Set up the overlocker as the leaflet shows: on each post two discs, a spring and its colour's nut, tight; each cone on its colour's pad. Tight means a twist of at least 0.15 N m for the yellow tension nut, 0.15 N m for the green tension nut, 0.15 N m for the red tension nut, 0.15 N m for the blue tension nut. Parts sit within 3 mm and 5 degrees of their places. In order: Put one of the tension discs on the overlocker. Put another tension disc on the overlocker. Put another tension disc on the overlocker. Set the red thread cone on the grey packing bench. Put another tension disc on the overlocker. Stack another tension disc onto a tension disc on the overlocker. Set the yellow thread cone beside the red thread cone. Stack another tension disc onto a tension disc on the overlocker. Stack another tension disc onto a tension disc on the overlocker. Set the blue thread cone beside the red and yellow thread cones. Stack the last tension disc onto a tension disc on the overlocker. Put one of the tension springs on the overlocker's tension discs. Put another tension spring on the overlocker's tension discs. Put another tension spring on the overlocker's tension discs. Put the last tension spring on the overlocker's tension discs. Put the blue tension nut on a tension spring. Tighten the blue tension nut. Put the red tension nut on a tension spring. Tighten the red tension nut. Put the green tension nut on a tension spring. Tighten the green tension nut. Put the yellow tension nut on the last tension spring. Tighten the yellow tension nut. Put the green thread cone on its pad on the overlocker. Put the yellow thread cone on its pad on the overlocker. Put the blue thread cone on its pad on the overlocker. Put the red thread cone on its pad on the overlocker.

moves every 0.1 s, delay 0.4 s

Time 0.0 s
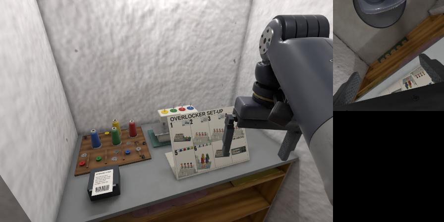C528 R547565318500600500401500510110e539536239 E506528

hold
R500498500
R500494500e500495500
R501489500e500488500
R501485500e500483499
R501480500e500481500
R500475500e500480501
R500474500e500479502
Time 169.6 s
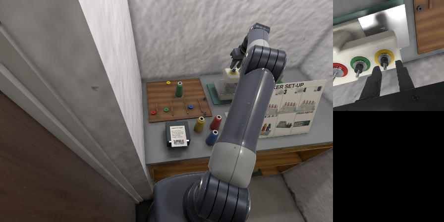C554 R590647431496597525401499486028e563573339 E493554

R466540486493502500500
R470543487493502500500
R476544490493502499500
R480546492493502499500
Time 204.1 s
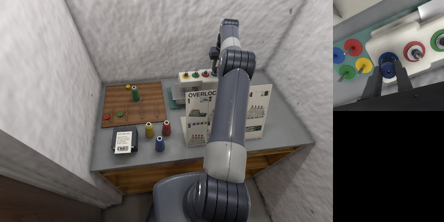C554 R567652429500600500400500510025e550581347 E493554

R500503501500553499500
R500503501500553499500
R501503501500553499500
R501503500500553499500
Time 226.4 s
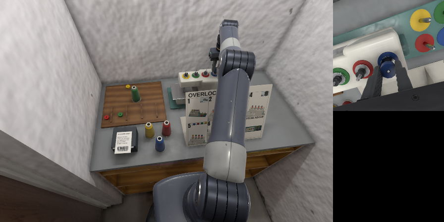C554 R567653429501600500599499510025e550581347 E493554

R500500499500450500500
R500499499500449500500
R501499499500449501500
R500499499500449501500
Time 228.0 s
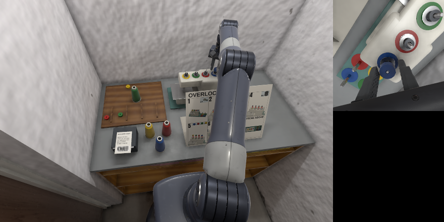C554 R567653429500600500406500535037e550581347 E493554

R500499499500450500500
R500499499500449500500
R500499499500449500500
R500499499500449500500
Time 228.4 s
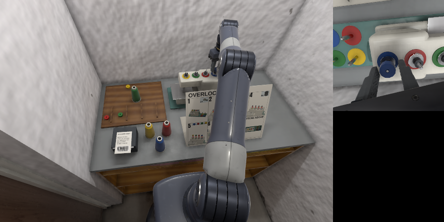C554 R567653429500600500409500459037e550581347 E493554

R500499499500449500500
R500499499500453500477
R500500499500473500500
R500500499500497500500
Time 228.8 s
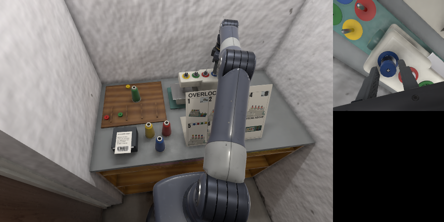C554 R567652429500600500463500407037e550581347 E493554

R500499499500523500500
R500499499500543500500
R500499499500551500500
R500499500501552500500
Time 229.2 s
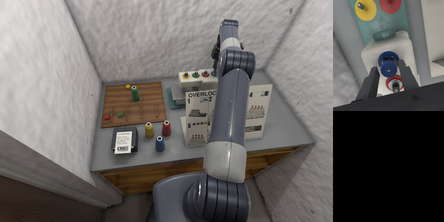C554 R567653429500600500515500401037e550581347 E493554

R500499500501553499500
R500499499500553500500
R500499499500552500500
R500499499500553500500
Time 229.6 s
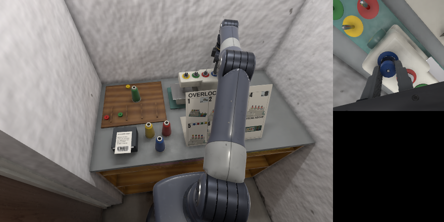C554 R567653429500600500453500412026e550581347 E493554

R499499499500552500500
R499499499500552500500
R499499499500553500500
R498499499500553500500
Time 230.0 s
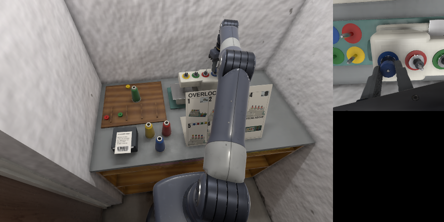C554 R567653429500600500404500473026e550581347 E493554

R498498499500552500500
R498498499500553500500
R497499499500552500500
R497499499500548500500
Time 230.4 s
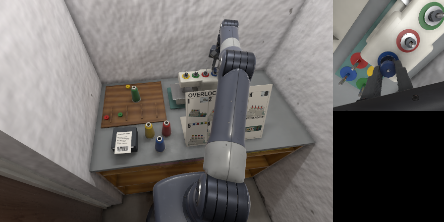C554 R567653429500600500413500550026e550581347 E493554

R497499500500530500500
R497499500500511500500
hold
hold
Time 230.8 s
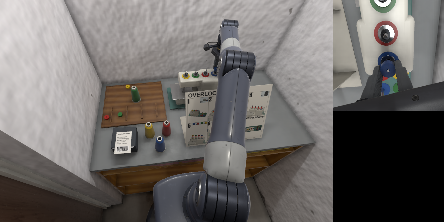C554 R567653429500600500475500597026e550581347 E493554

R497499500500517501500
R496499500500532501500
R496499500500524500500
hold
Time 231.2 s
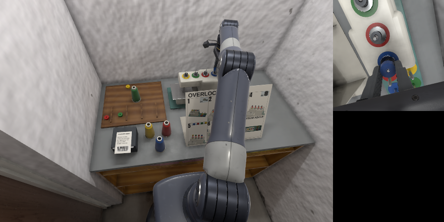C554 R567653429501600500493500600026e550581348 E493554

hold
R496499501501500501500
hold
hold
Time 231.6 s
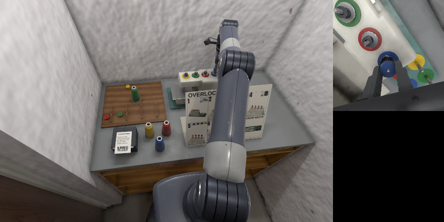C554 R567653429501600499524501597026e550581348 E493554

R496499501501506501500
R497499501501512501500
R497499501501509501500
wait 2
R499499499500500500500
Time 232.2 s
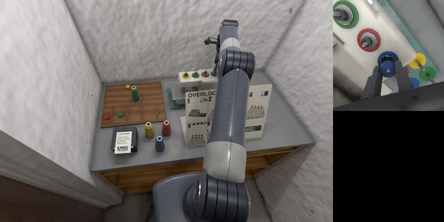C554 R567653429501600499530501595026e550582348 E493554

hold
hold
hold
R500499499
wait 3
R500499499500500500514
hold
hold
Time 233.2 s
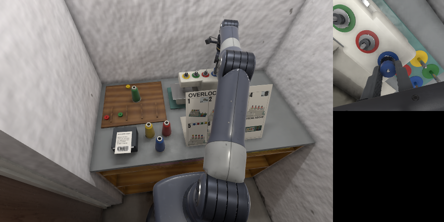C554 R567653429501600499535501594026e550581347 E493554

hold
hold
hold
R497490500501500501500
R493481500501499501500
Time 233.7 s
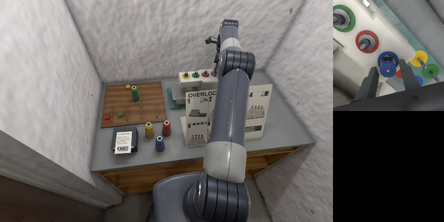C554 R567653429501600499535501594040e550582347 E493554

R481476495500495500500
R469478490500490500500
R465484489500485500500
R467492489500482500500
R470497490500482500500
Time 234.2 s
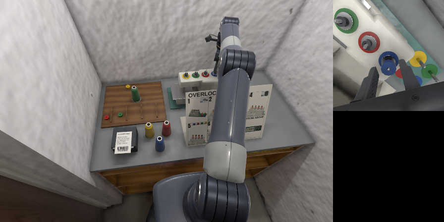C554 R566649429500600500534500594040e550580347 E493554

R472498490500482500500
R474500490500482501500
R474501491500481501500
R474501491500481500500
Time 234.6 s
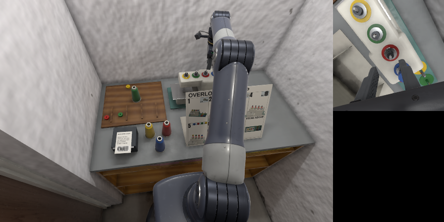C554 R552642425500600500514500599040e542569343 E493554

R473502491500482500500
R472503490500482500500
R473504490500482500500
R473504490500482500500
